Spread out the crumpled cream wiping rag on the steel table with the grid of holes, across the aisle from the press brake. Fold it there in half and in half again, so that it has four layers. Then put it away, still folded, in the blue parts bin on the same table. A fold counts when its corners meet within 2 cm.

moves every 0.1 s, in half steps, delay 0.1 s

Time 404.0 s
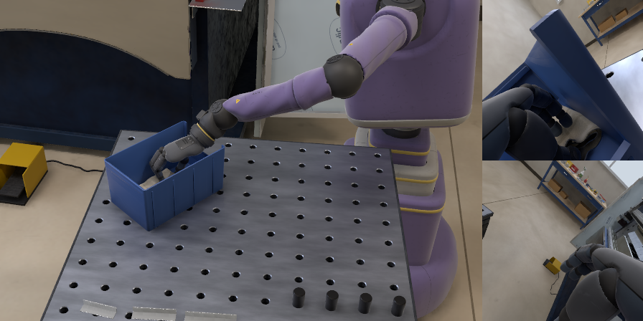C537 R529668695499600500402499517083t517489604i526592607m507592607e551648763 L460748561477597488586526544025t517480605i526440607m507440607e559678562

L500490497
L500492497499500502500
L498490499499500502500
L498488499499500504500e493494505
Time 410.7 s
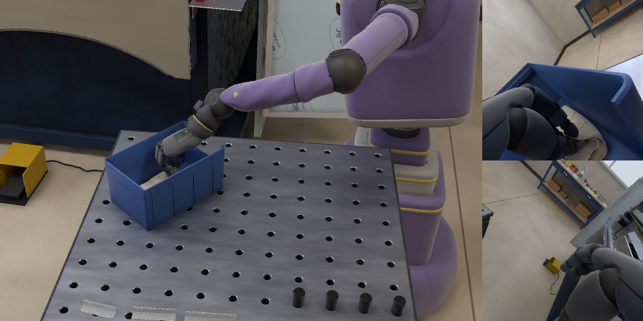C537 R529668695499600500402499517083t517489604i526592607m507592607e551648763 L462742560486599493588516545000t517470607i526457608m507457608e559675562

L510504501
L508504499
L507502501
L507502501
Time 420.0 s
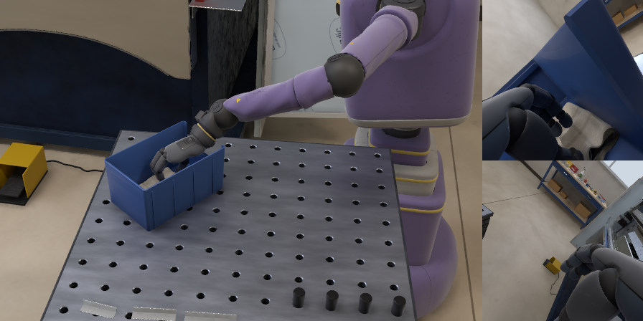C537 R529668695499600500402499517083t517489604i526592607m507592607e551648763 L461746558477596486583527548027t518483606i526440606m507440606e559677562

L505486497500494500500e495492503
L507486495500494500500
L508486494499492502500
L509486489499490502500
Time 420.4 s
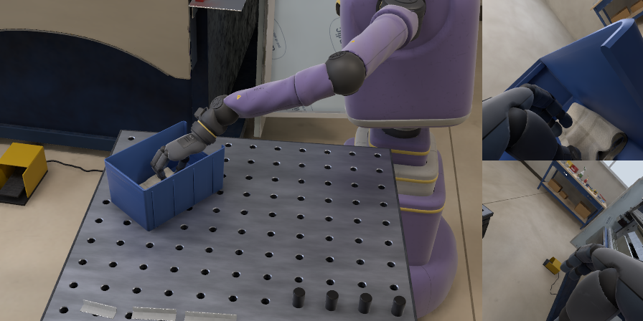C537 R529668695499600500402499517083t517489604i526592607m507592607e551648763 L462744557477596485581527551024t517480606i526440606m507440606e559676561

L509486487499488502500
L509486487497486503500
L507490492499490502500
hold
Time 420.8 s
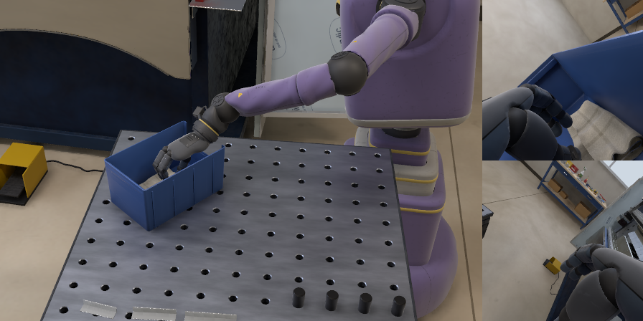C537 R529668695499600500402499517083t517489604i526592607m507592607e551648763 L463742553477596482575530559024t517480606i526440606m507440606e560675561

hold
hold
L507502504
L512510505501500498500
L512514505503500497500
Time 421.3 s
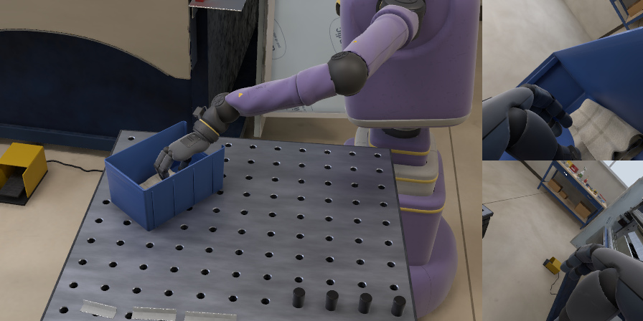C537 R529668695499600500402499517083t517489604i526592607m507592607e551648763 L464743553478596482575529560024t517480606i526440606m507440606e560675561

L512514505503500497500
L510512506
L509510505503500500500
L506508502
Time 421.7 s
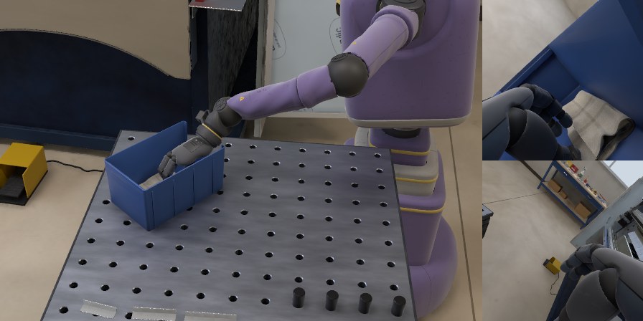C537 R529668695499600500402499517083t517489604i526592607m507592607e551648763 L466746554479596483575527560024t517480606i526440606m507440606e561676561

L504506501
L503506503
L503506503
L503502503
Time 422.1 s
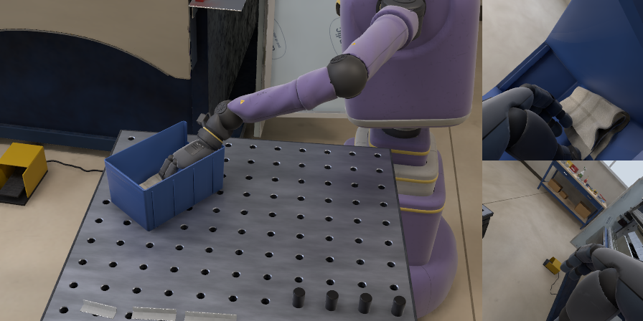C537 R529668695499600500402499517083t517489604i526592607m507592607e551648763 L466749555479597484575526560024t517480606i526440606m507440606e561677561

hold
hold
L502500504498502499500t500501499
L499500507
L498500509500502500500
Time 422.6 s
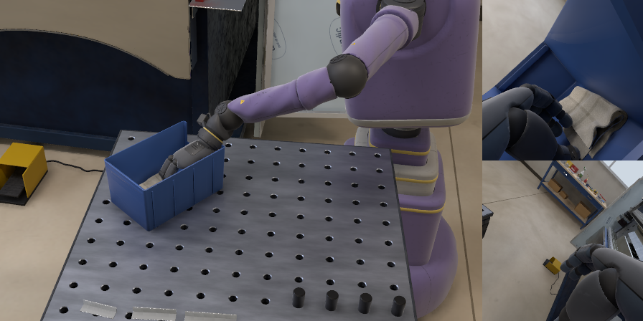C537 R529668695499600500402499517083t517489604i526592607m507592607e551648763 L466749555480597484576526560023t516479605i526440606m507440606e560677561

L498498509500502500500
L501498508500504500500t501502501
L499498510
L499498507499502502500
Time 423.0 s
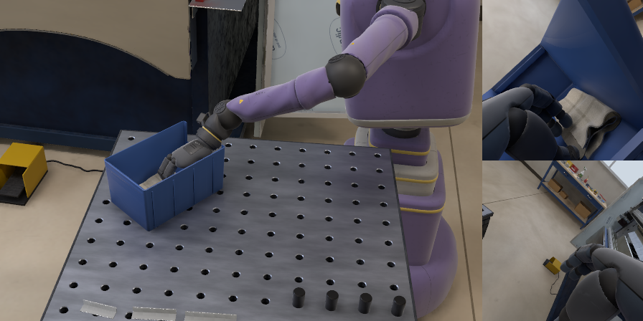C537 R529668695499600500401499517083t517489604i526592607m507592607e551648763 L466749556479597485577525558023t516478605i526440606m507440606e560677561

L499498507499502502500t501503501
L500498506500502500500
hold
hold
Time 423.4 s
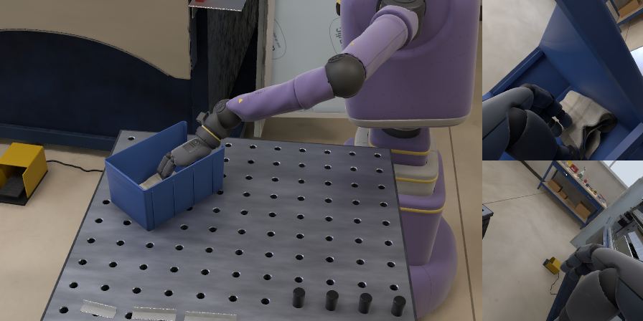C537 R529668695499600500401499517083t517489604i526592607m507592607e551648763 L465749557479597485578526557023t516479605i526440606m507440606e559677562

L503496503
hold
L504492501t501503501
L503490500
L503490500t500501500
L504488498t500498499
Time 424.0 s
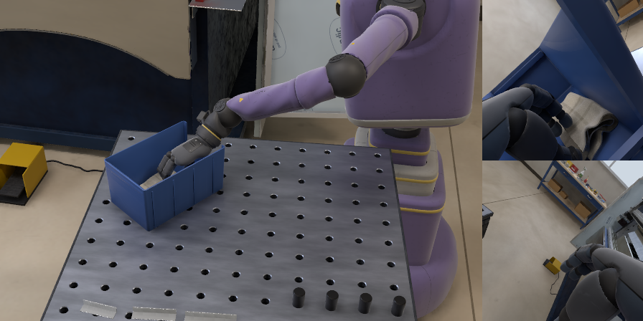C537 R529668695499600500402499517083t517489604i526592607m507592607e551648763 L465748557479597485578526557026t517482606i526440606m507440606e560677561

L505488497499498502500
L505488497499496502500
L505486497500496500500
L504484495500496500500
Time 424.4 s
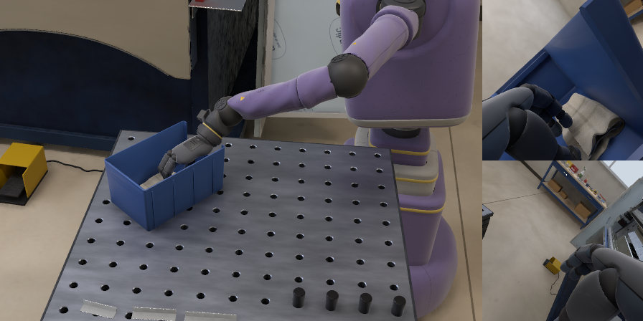C537 R529668695499600500401499517083t517489604i526592607m507592607e551648763 L466746556479596484577526558024t517480605i526440606m507440606e561677561

L501484493499496502500
L498482490497498503500
L495480490496500505500
L494480492
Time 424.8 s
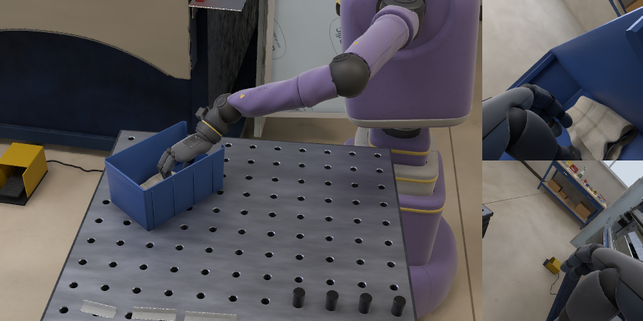C537 R529668695499600500402499517083t517489604i526592607m507592607e551648763 L465743554478596482575528560024t517479605i526440606m507440606e561676560

L497484495
L498492499499500502500
L502496501
hold
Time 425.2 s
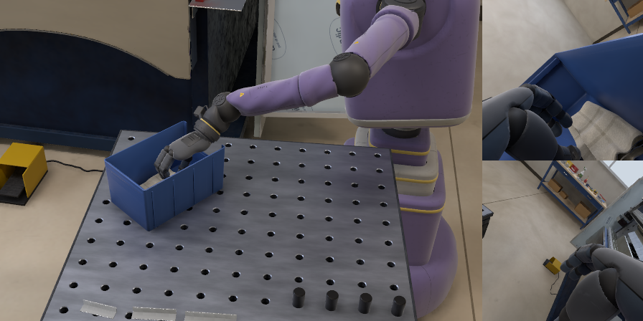C537 R529668695499600500402499517083t517489604i526592607m507592607e551648763 L464741553477595481575530559024t517479605i526440606m507440606e561676560

L503490500501498498500t499506500i500493500m500493500
L501464498507494495500t499518500i500482500m500483500e492484503
L500436500511490491500t500526500i500471500m500476501
L500422500511490488500t500524499i500475500m500475500
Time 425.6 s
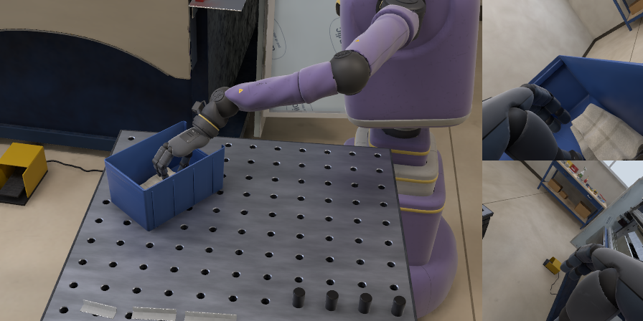C537 R529668695499600500402499517083t517489604i526592607m507592607e551648763 L464737553480597484574526562045t517490606i526429607m507429607e561674560

L503422500513490485500
L509418505516492482500t500508498
L515416510519496479500
L519414514521500479500
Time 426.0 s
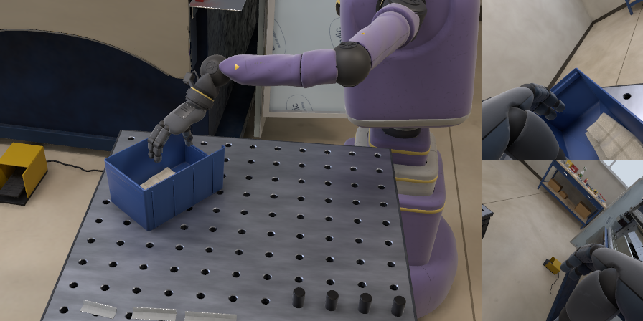C537 R529668695499600500402499517083t517489604i526592607m507592607e551648763 L465720553493599493571510570083t517510604i526409607m507409607e561669560

L524414516523502477500
L525414517524502476500e481466515
L524418518523500477500e477464523
L516448512512500486500e483478517
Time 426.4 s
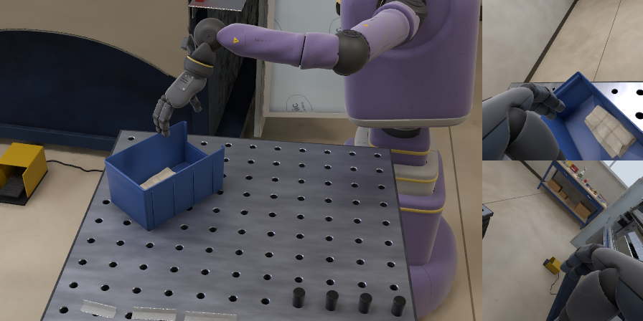C537 R529668695499600500402499517083t517489604i526592607m507592607e551648763 L470702557510599511571485569083t517511604i526408607m507408607e560663562

Le492492509
L503496500
L503496500500500500500
hold
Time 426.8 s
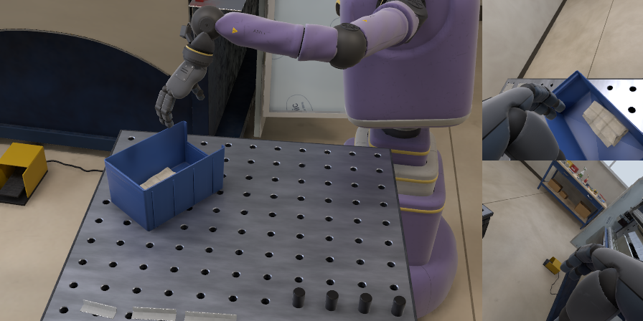C537 R529668695499600500402499517083t517489604i526592607m507592607e551648763 L471698557514598514570480568083t517511604i526408607m507408607e558660563

hold
hold
hold
L503496503
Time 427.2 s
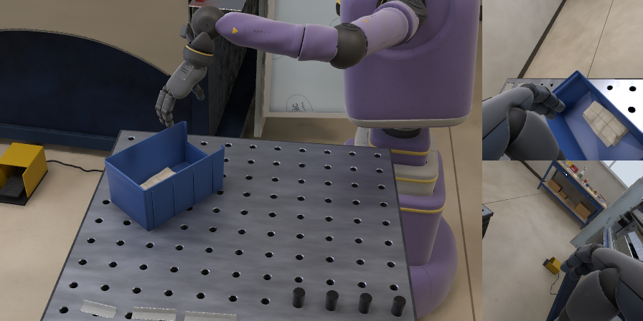C537 R529668695499600500401499517083t517489604i526592607m507592607e551648763 L471698557514598514570480568083t517511604i526408607m507408607e558660563

hold
hold
hold
hold
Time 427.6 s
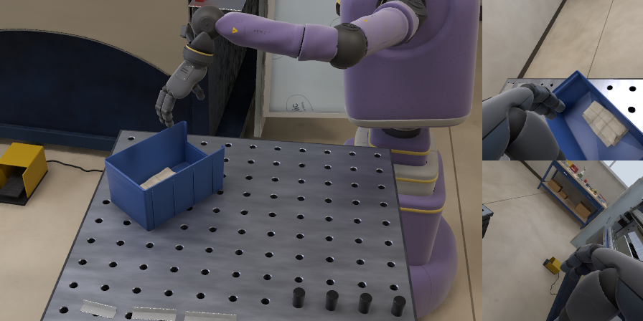C537 R529668695499600500402499517083t517489604i526592607m507592607e551648763 L471698557514598514570480568083t517511604i526408607m507408607e558660563

hold
hold
hold
hold
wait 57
done
